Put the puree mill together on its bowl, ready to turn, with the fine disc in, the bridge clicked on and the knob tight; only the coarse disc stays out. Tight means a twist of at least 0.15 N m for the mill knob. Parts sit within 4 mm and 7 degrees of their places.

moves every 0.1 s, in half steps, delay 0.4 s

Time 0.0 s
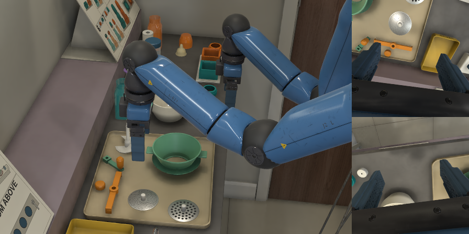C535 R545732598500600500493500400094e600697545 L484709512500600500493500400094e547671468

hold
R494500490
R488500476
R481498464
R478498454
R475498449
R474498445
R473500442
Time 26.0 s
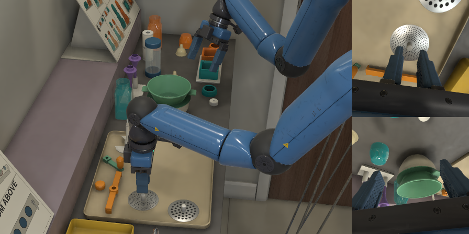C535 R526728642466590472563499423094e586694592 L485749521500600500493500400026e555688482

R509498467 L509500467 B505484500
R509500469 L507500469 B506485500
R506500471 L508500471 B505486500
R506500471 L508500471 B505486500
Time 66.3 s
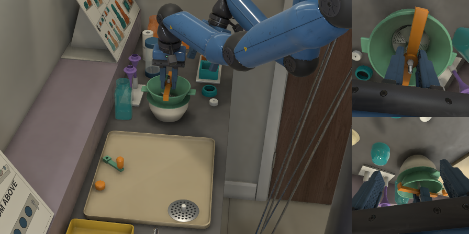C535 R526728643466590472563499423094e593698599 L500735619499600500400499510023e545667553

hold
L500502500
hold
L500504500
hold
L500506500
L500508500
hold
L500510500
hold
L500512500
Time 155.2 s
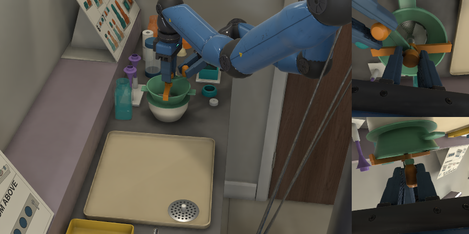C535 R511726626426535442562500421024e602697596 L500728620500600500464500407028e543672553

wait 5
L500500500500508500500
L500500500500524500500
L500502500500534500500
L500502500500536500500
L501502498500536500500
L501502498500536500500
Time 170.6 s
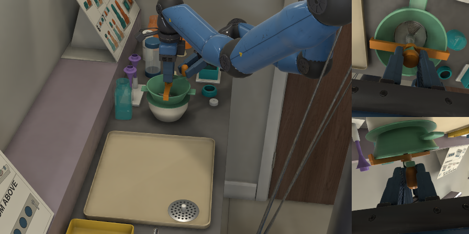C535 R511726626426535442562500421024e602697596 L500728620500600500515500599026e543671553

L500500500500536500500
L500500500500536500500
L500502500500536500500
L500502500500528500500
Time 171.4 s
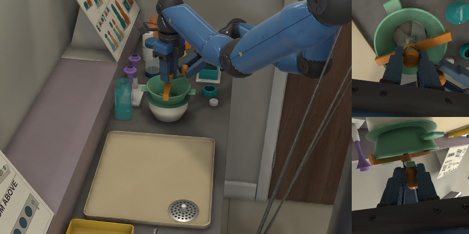C535 R511726626426535442562500421024e602697596 L500728620500600500565500576026e543671553

L500500500500500500510
hold
hold
hold
hold
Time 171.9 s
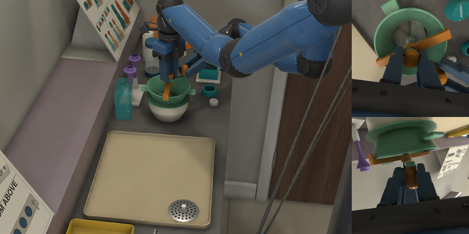C535 R511726626426535442562500421024e602697596 L500728620500600500567500574027e543671553

L500498500500476500500
L500500500500434500500
L500500500500408500500
L500500500500400500500
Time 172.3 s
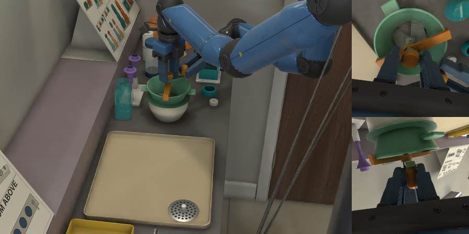C535 R511726626426535442562500421024e602697596 L500728620500600500567500574036e543672553

L500500500500400500500
L500500500500400500500
L500500500500398500500
L500498500500400500500
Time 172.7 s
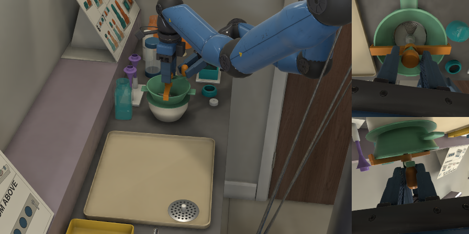C535 R511726626426535442562500421024e602697596 L500728620500600500521500598036e543671553

L501498498500400500500
L501500498500398500500
L500500500500400500500
L500500500498400499500
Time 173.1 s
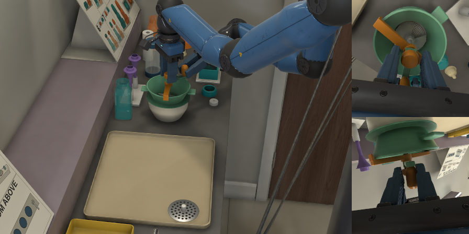C535 R511726626426535442562500421024e602697596 L500728620500600500446500584036e543672553

L500498500498400499500
L500498500500400500500
L500500500500398500500
L500500500500398500500
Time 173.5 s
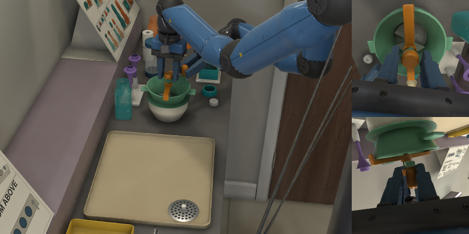C535 R511726626426535442562500421024e602697596 L500728620500600500403500522036e543672552

L500498500500400500500
L500500500500400500500
L500500500500422500500
L501500498500464500500
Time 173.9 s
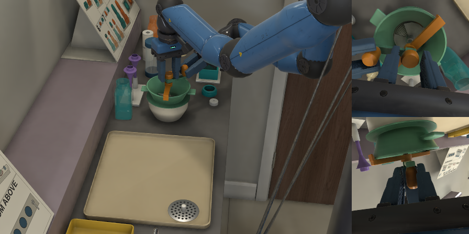C535 R511726626426535442562500421024e602697596 L500728620500600500415500447036e543671553

hold
hold
hold
L502498501500500500493
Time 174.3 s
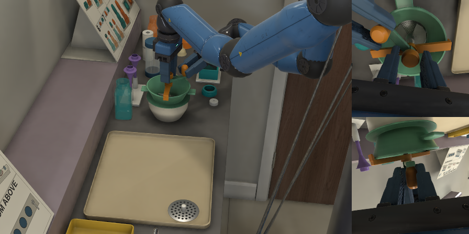C535 R511726626426535442562500421024e602697596 L500728620500600500463500407036e543671553

hold
L500500500
hold
L500500500500500500493
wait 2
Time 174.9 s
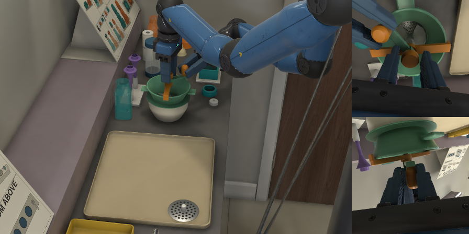C535 R511726626426535442562500421024e602697596 L500728620500600500464500407036e543671553

hold
L500500500500500500493
L500500500500500500504
hold
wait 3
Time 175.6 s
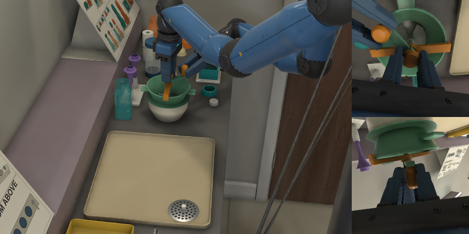C535 R511726626426535442562500421024e602697596 L500728620500600499464500407027e543671553

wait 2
L500500500502508501500
L500500500502520501500
L500502500500526500500
L500502500500530500500
L500502500500530500500
L500500500500530500500
L500502500500530500500
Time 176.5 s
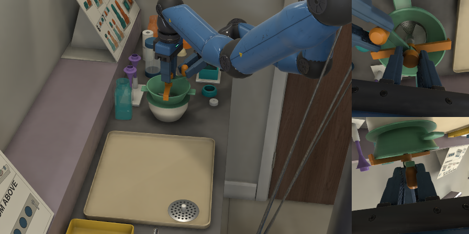C535 R511726626426535442562500421024e602697596 L500728620500600500455500411027e543672552

L500502500500530500500
L500502500500530500500
L500502500502530501500
L500500500502530501500
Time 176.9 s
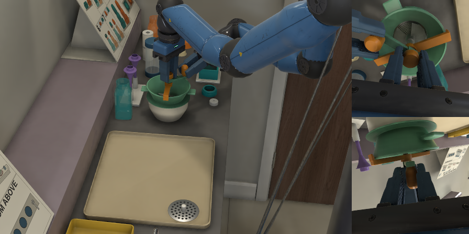C535 R511726626426535442562500421024e602697596 L500728620500600500435500424027e543671553

L500502500501530498500
L500502500501530498500
L500502500500530500500
L500500500500530500500
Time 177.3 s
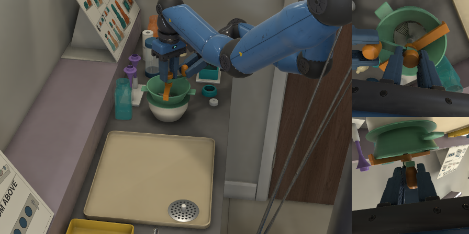C535 R511726626426535442562500421024e602697596 L500728620500600500420500441027e543671553

L500502500500530500500
L500502500502530501500
L500500500502530501500
L500502500500530500500
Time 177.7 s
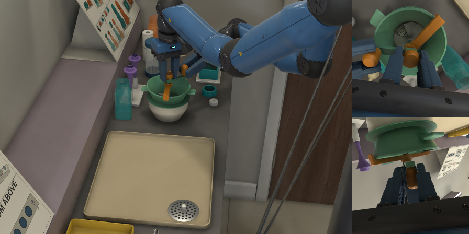C535 R511726626426535442562500421024e602697596 L500728620500600500408500461027e543671553

L500502500500530500500
L500500500500530500500
L500502500501530498500
L500502500501530498500
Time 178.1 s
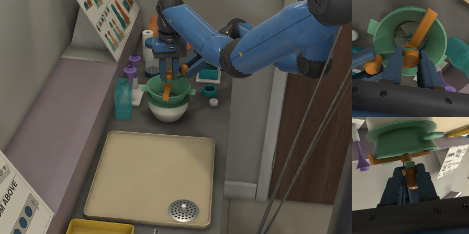C535 R511726626426535442562500421024e602697596 L500728620500600500401500483027e543672553

L501500498500530500500
L501502498500530500500
L500502500500530500500
L500502500500530500500
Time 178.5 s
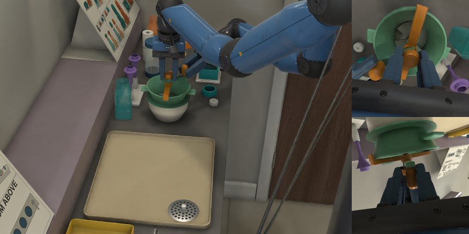C535 R511726626426535442562500421024e602697596 L500728620500600500400500507027e543671553

L500500500500530500500
L500500500500528500500
L500502500500530500500
L500502500500530500500
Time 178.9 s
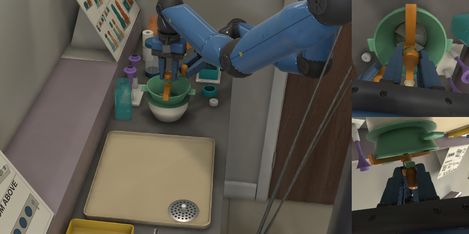C535 R511726626426535442562500421024e602697596 L500728620500600500405500530027e543671553

L500502500500530500500
L500500500500530500500
L500502500500530500500
L500502500500530500500
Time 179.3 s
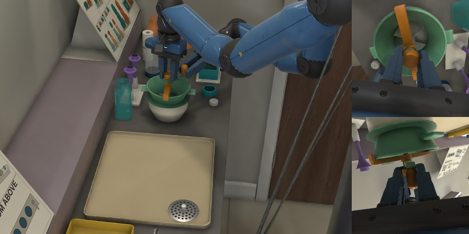C535 R511726626426535442562500421024e602697596 L500728620500600500414500551027e543671553

L500502500500530500500
L500500500500530500500
L500500500500530500500
L500502500500530500500
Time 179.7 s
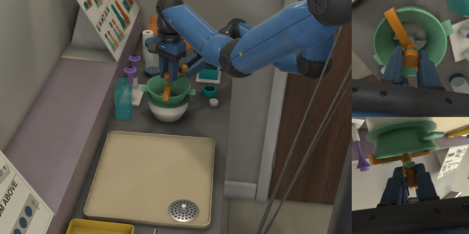C535 R511726626426535442562500421024e602697596 L500728620500600500428500570027e543671553

L500502500500530500500
L500502500500530500500
L500502500500530500500
L500502500500530500500
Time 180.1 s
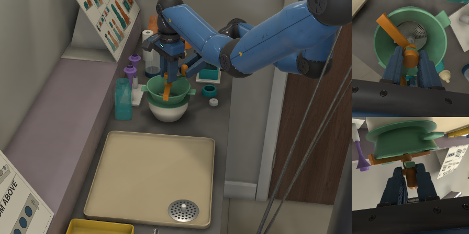C535 R511726626426535442562500421024e602697596 L500728620500600500446500584027e543671553

L500500500500530500500
L500502500500524500500
L501502498500516500500
L501502498500512500500
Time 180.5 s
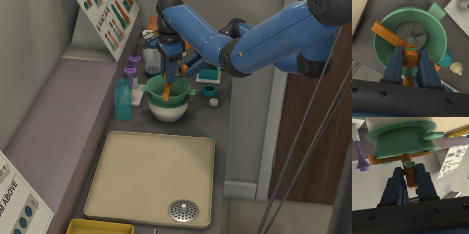C535 R511726626426535442562500421024e602697596 L500728620500600500467500594027e543671553

L500502500500510500500
L500502500500510500500
L500500500500510500500
L500502500500510500500
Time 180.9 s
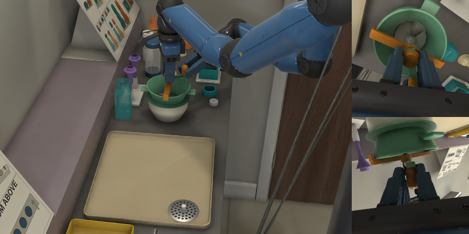C535 R511726626426535442562500421025e602697596 L500728620500600500483500599027e543671553

L500502500500510500500
L501502498500510500500
L501500498500510500500
L500502500500510500500
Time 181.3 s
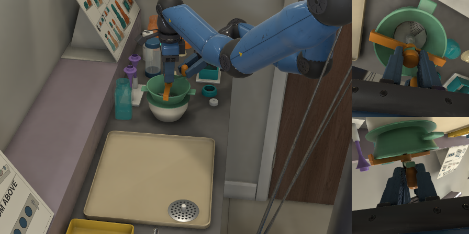C535 R511726626426535442562500421025e602697596 L500728620500600500490500600027e543671553

L500502500500510500500
L500502500500510500500
L500500500500510500500
L500500500500512500500
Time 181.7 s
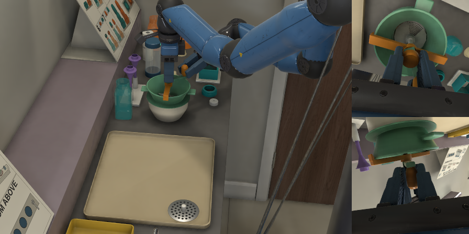C535 R511726626426535442562500421025e602697596 L500728620500600500498500600027e543672552

L500502500500512500500
L500502500500510500500
L500502500500510500500
L500500500500510500500
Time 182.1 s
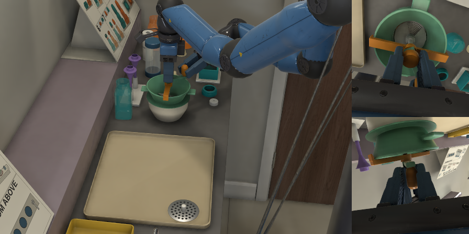C535 R511726626426535442562500421025e602697596 L500728620500600500506500600027e543672553

L500500500500510500500
L500502500500510500500
L500502500500510500500
L501502498500512500500
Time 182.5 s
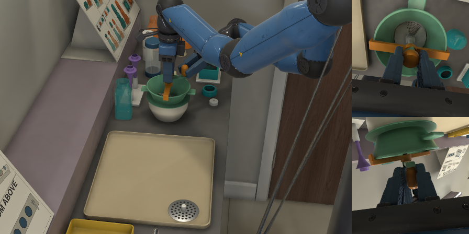C535 R511726626426535442562500421025e602697596 L500728620500600500514500599027e543671553

L501502498500512500500
L500502500500510500500
L500502500500510500500
L500500500500510500500
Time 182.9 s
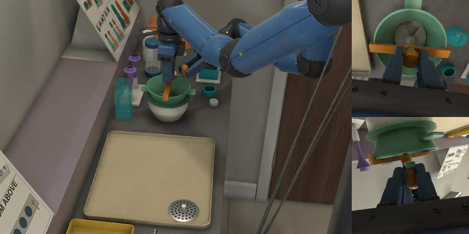C535 R511726626426535442562500421025e602697596 L500728620500600500521500598027e543671553

L500502500500510500500
L500502500500512500500
L501502498500512500500
L501500498500514500500
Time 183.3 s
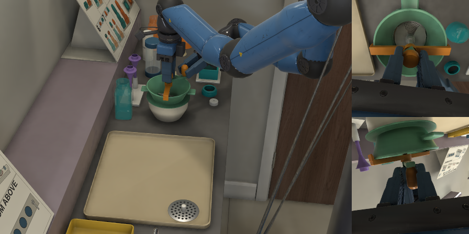C535 R511726626426535442562500421025e602697596 L500728620500600500529500596027e543671553

L500502500500522500500
L500502500500530500500
L500502500500532500500
L500500500500526500500
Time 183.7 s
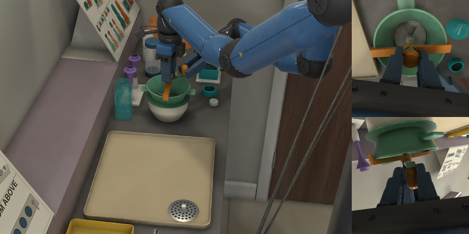C535 R511726626426535442562500421025e602697596 L500728620500600500537500593027e543672553

L500502500500518500500
L501502498500512500500
L501502498500510500500
R500500500 L500500500500500500500
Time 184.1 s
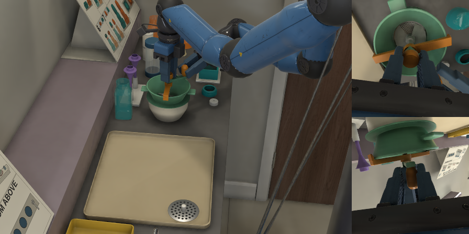C535 R511726626426535442562500421025e602697596 L500728620500600500555500583027e543671553

hold
hold
hold
hold
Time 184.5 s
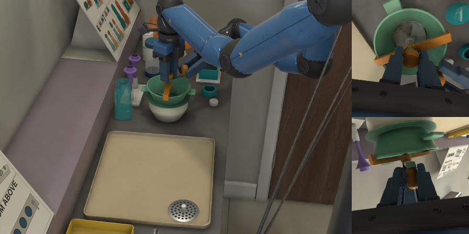C535 R511726626426535442562500421025e602697596 L500728620500600500562500578027e543672553

L500498500500498500515
L500498500500498500509
L500496500500500500500
L500494500500494500500
L500496500500462500500
L500498500500428500500
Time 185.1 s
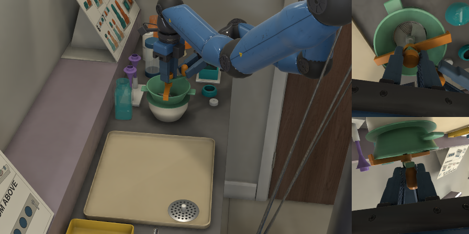C535 R511726626426535442562500421024e602697596 L500728620500600500560500580027e543672553

L500500500500412500500
L500500500500408500500
L500500500500408500500
L500498500500410500500
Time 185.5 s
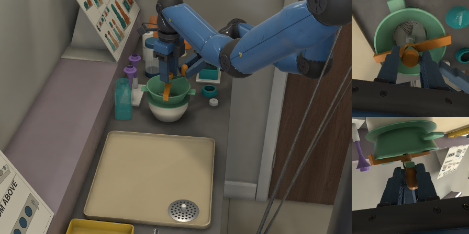C535 R511726626426535442562500421024e602697596 L500727620500600500550500587036e543672553

L500498500500410500500
L502498501500416500500
L502500501500448500500
hold
